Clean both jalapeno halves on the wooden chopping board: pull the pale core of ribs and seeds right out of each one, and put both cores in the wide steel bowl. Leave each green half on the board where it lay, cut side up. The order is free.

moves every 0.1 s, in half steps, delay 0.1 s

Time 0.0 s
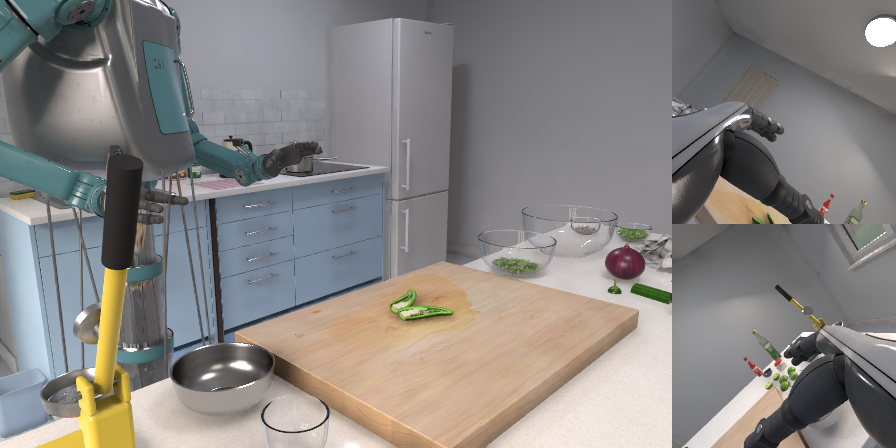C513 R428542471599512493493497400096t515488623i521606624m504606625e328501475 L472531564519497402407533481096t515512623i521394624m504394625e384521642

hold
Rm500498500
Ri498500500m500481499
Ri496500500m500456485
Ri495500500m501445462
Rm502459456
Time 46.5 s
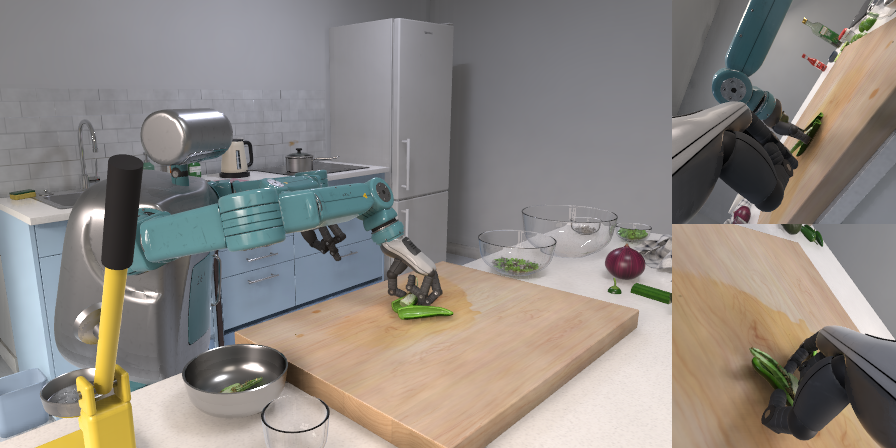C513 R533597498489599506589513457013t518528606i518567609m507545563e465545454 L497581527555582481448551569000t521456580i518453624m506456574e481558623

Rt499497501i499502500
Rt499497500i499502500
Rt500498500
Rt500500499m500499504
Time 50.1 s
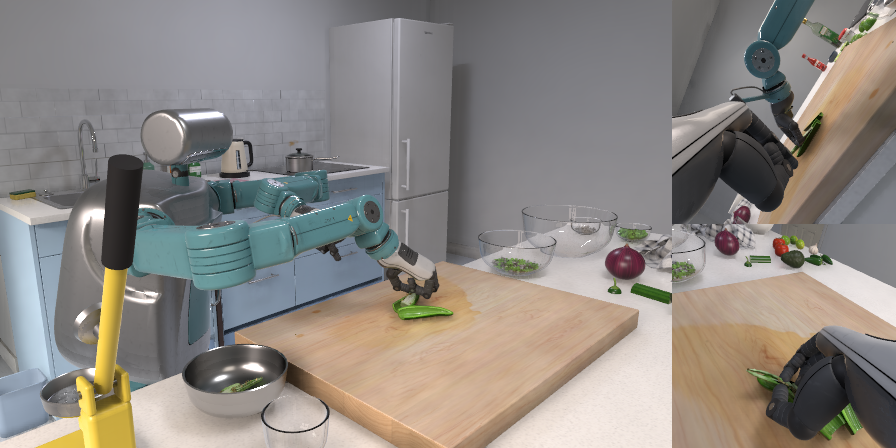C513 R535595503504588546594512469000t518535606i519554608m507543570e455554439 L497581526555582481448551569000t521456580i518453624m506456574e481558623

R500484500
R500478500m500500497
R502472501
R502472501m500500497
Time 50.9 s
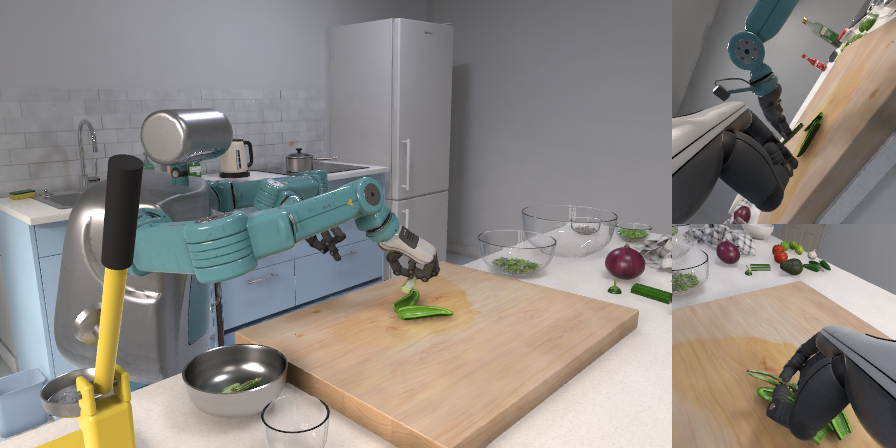C513 R535587503504588547594512469000t518535606i519554608m507544564e455551440 L497581527555582481448551569000t521456580i518453624m506456574e481558623

hold
R498500496e493492496
R483500482500504500500
R467498467500508500500
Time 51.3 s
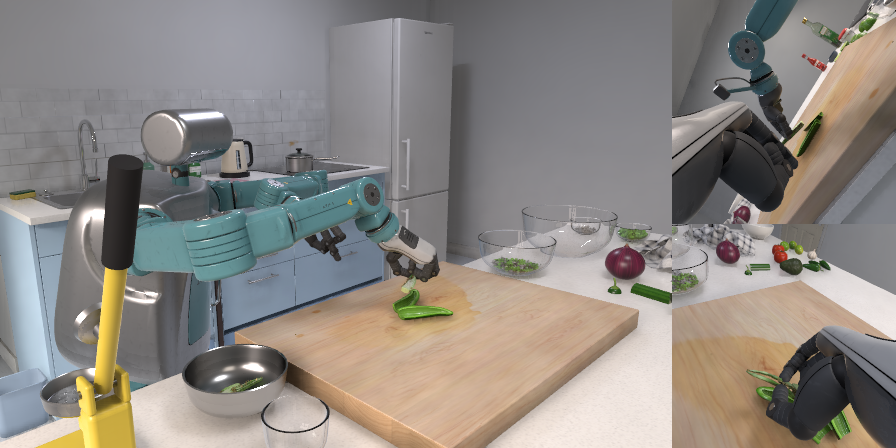C513 R535587502504588547594512468000t518535606i519554608m507545562e455551440 L498581527555582481448551569000t521456580i518453624m506456574e481558623

R453496451499512502500
R446494441499514502500
R437494432499514502500
R431494426501514503500
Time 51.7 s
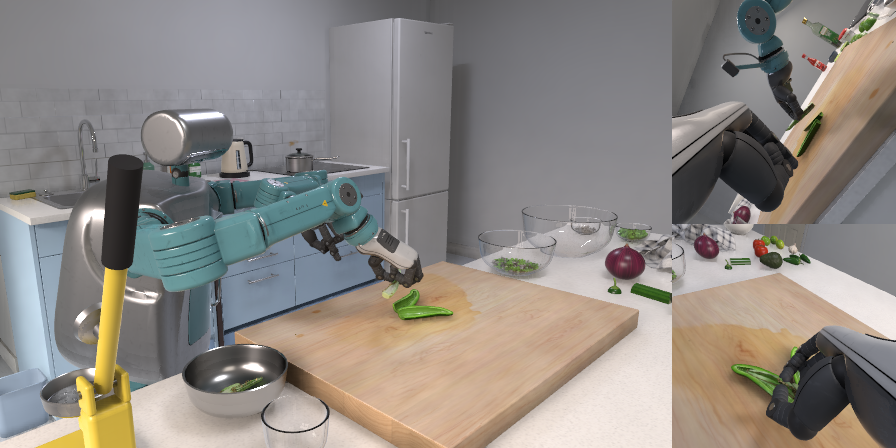C513 R524586491508588546591512460000t518535606i519554608m507545562e445551432 L497581527555582481448551569000t521456580i518453624m506456574e481558623

R427494422501516503500
R427494422499516502500
R427494422499516502500
R427496422499516504500
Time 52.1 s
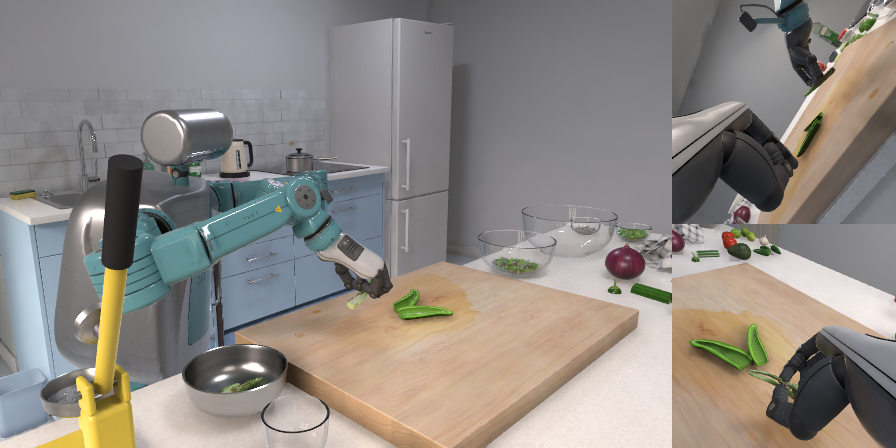C513 R509585475513588545585513449000t518535606i519554608m507545562e427556422 L497581526555582481448551569000t521456580i518453624m506456574e481558623

R427498422499514504500
R427500422499512502500
R427502422499512502500
R427502422501510503500e412540500
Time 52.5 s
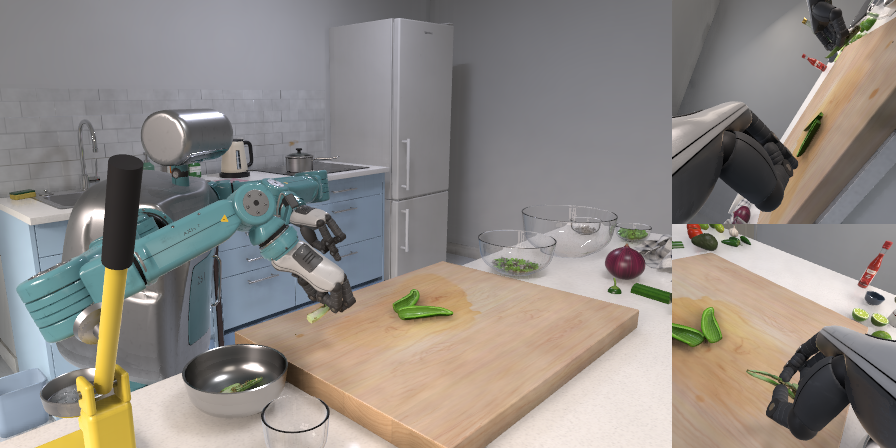C513 R491584456518589543578514439000t518535606i519554608m507545562e402565418 L497581526555582481448551569000t521456580i518453624m506456574e481558623

R427504422501510503500e418546509 Le499492502
R429504423499512502500
R433504428499510502500
R437510432499508502500
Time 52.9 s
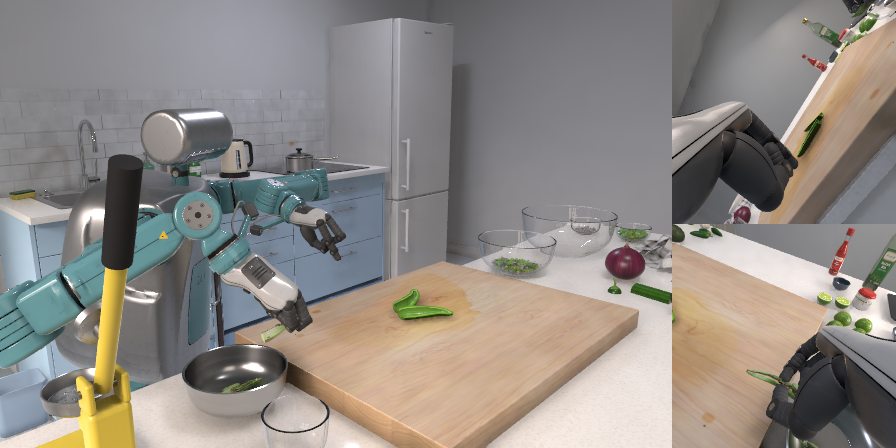C513 R477585441520589541574514434000t518535606i519554608m507545562e388572420 L497580526555581481448551569000t521456580i518453624m506456574e481557623

R451520444499506502500
R462528456
R472526470e473524516
R481522478
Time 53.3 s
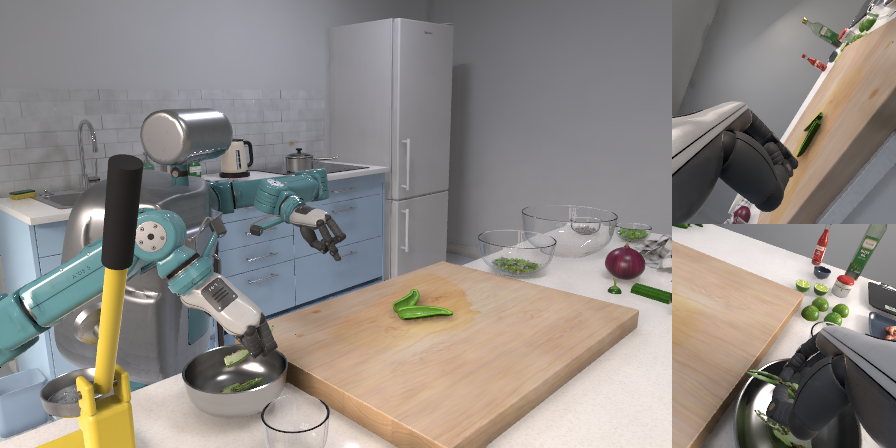C513 R467589430521589540571514431000t518535606i519554608m507545562e376578424 L497581527555582481448551569000t521456580i518453624m506456574e481557623

R490514489
hold
R500500500
hold
R500502500
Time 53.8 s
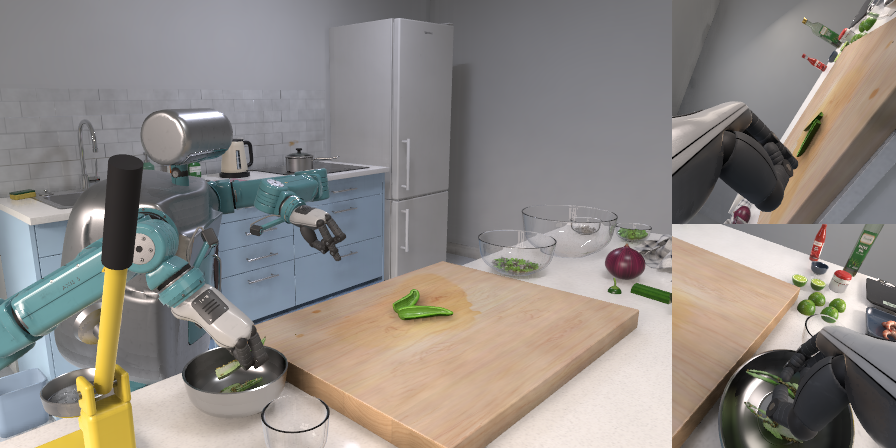C513 R465592428521589540571514431000t518535606i519554608m507545562e373581426 L497581526555582481448551569000t521456580i518453624m506456574e481557623

R500512500
R500524500
R500532500502502501500
R500536500
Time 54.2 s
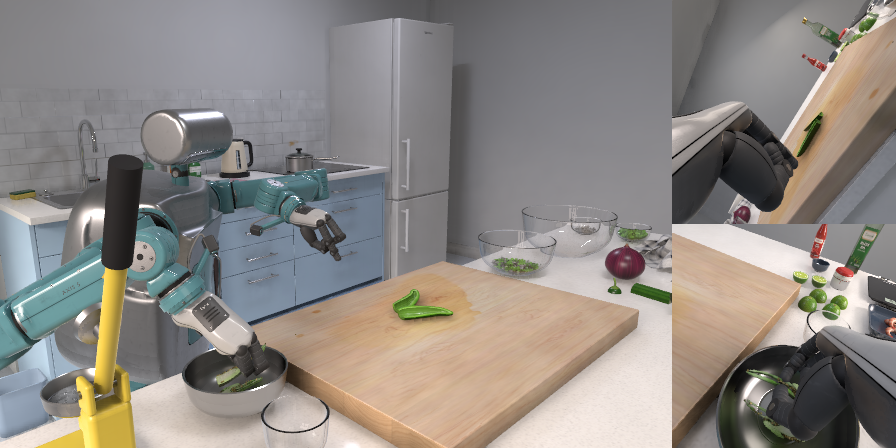C513 R465595428521589540571515431000t518535606i519554608m507545562e372581427 L497581526555582481448551569000t521456580i518453624m506456574e481557623

R500536500500500500500
R500532500
R500528500
R499524502e494508506
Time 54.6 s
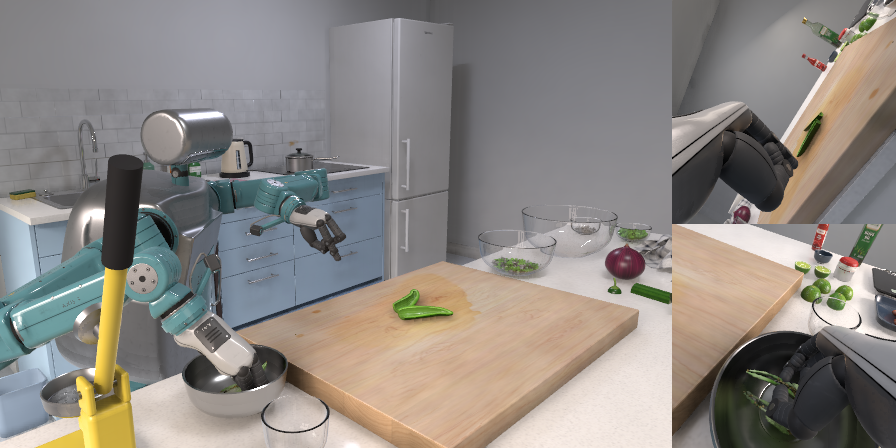C513 R465602428521589541571515431000t518535606i519554608m507545562e369582428 L497581526555582481448551569000t521456580i518453624m506456574e481557623

R500516500e498508503
R500510500e501508503
Re499502502
R500502500t501504499
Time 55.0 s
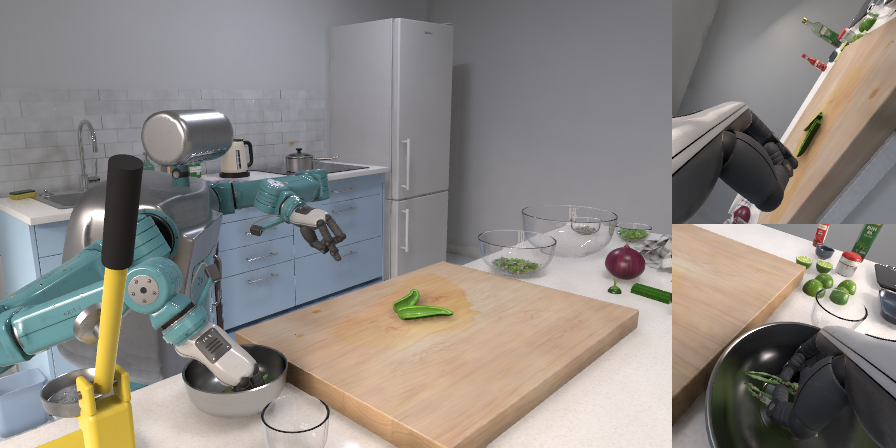C513 R465606428521589541571515431000t518535606i519554608m507545562e368584429 L497580526555582481448551569000t521456580i518453624m506456574e481557623

Rt500501499i500498499
Rt500499500i500501500
Rt500499500
Rt500498500i500502499
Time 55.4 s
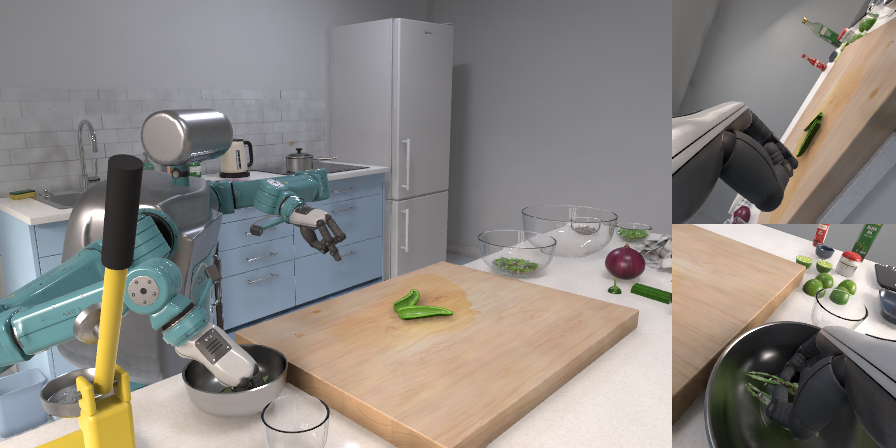C513 R465606428521589541571515431001t518534606i519555608m507545562e368584429 L497581526555582481448551569000t521456580i518453624m506456574e481557623

Rt500497500i500502500
Ri500502500
Rt500498500
Ri500502500
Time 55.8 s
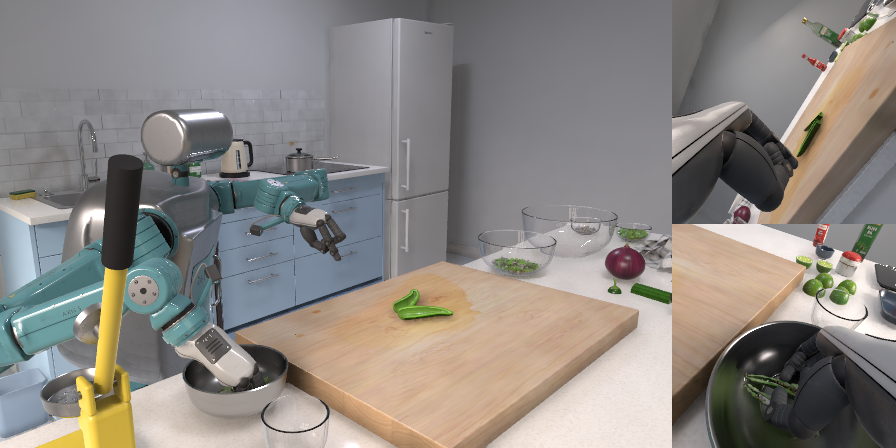C513 R465606428521589541571515431004t518531606i519557608m507545562e368584429 L497581527555582481448551569000t521456580i518453624m506456574e481557623

hold
hold
hold
hold
R500488500
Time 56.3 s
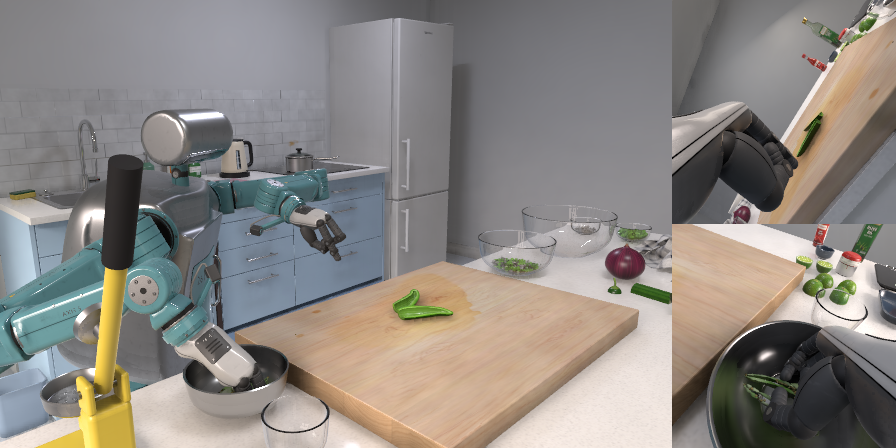C513 R465606428521589541571515431005t518531606i519558608m507545562e368584429 L497581527555582481448551569000t521456580i518453624m506456574e481557623

R500476500t500499501
R499460502t500501500i499502500m500499503
R498446503t500498500i499506500m500499506e519490489
R501430506i499506500m500500507e530488484
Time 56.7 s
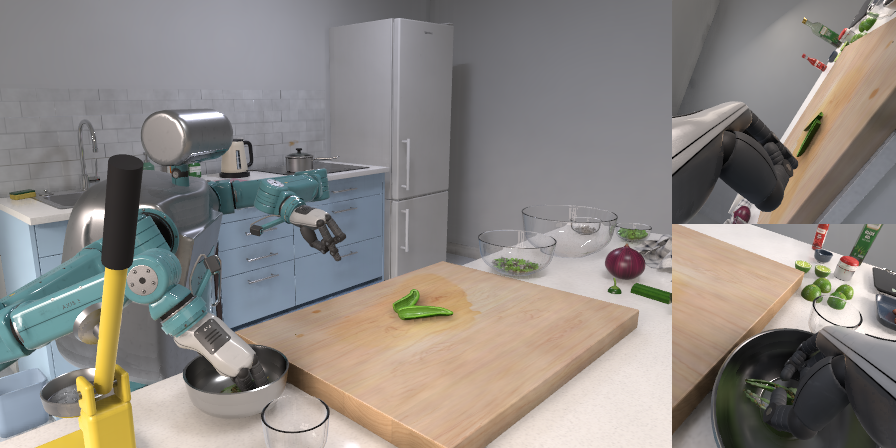C513 R465601428521589541571515431006t518531606i519559608m507544563e369582428 L497581526555582481448551569000t521456580i518453624m506456574e481557623

R507418507t500499500m500500506e539478477
R525416509t499495500i499507500m500500506e557464470
R547424512t499497500i499503500e576456468
R569438511t499492500i499507500
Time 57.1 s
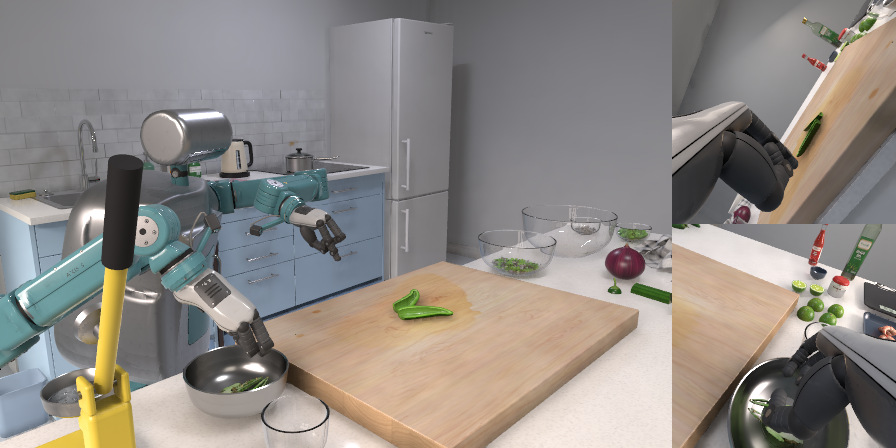C513 R469582430521589541571515431013t517527606i517567608m507543572e382575422 L497581527555582481448551569000t521456580i518453624m506456574e481557623

R579454514t500497501i500502500
R577466514t499493501i499507500
R568472513t500498500i500502500
R551478509t499493501i499507500
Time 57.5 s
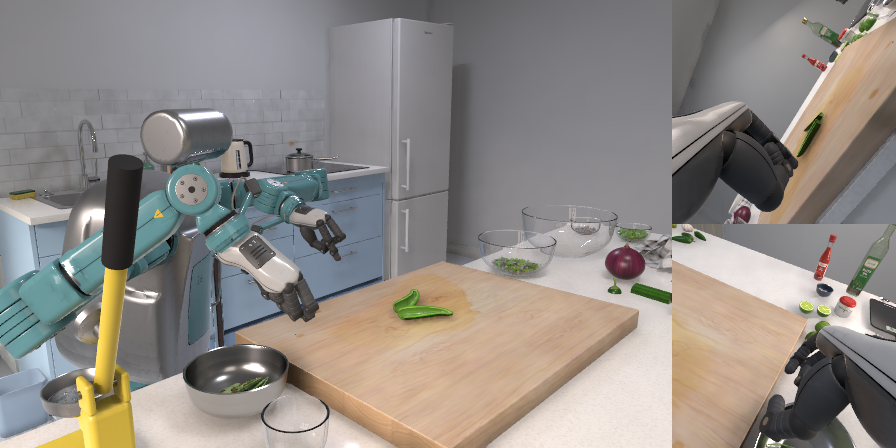C513 R483573432520589541571515431020t517522607i517571608m507544574e395567419 L497581526555582481448551569000t521456580i518453624m506456574e481557623

R539482506t499493502i499507502
R522490503
Ri499503502
hold
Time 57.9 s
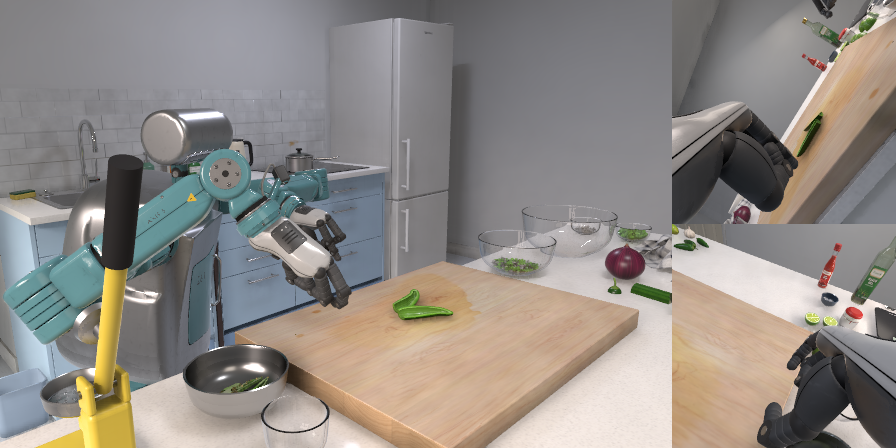C513 R492570434520589541571515431032t516514609i516580610m507544574e403563418 L498581527555582481448551569000t521456580i518453624m506456574e481557623

hold
hold
hold
hold
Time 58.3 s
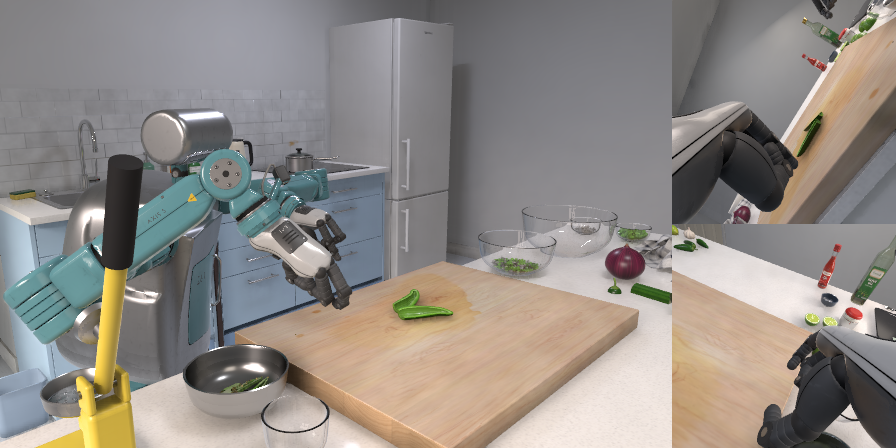C513 R492570434521589541571515431034t516513609i515581611m507544574e403563418 L497581527555582481448551569000t521456580i518453624m506456574e481557623

hold
hold
hold
hold
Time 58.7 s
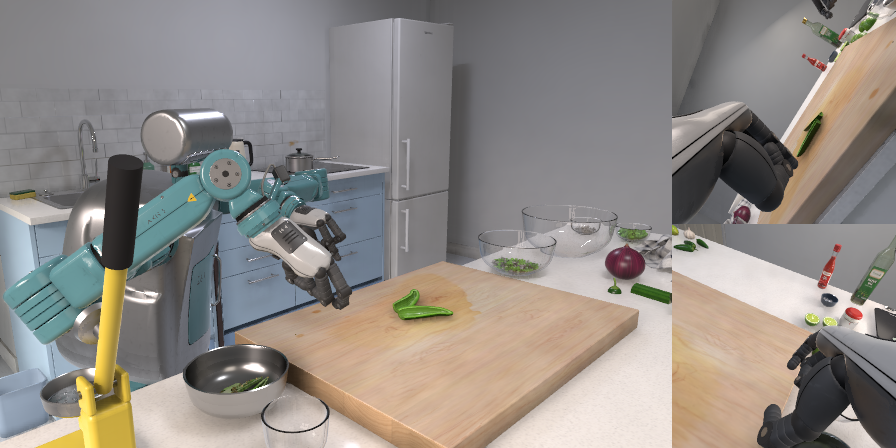C513 R492570434521589541571515431034t516513609i515581611m507544574e403563418 L497581527555582481448551569000t521456580i518453624m506456574e481557623

done
